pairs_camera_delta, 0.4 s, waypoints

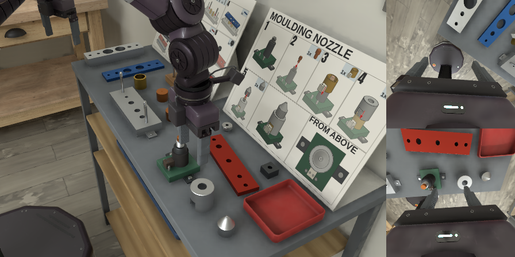R 0 39 763, 0 80 60, 50 53 -69, 65. L -401 -285 1167, -1 80 60, 85 33 -42, 110. Base. Camera 611, 1 -80 -60

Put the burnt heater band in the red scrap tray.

R: position x=-30 y=-41 z=+54 rotation rx=+0.0 ry=+0.0 rz=+0.1 grip=-6 | L: position x=+0 y=+0 z=+0 rotation rx=+0.0 ry=+0.1 rz=-0.1 | base forward=+0 left=+0 turn_left=+0.0
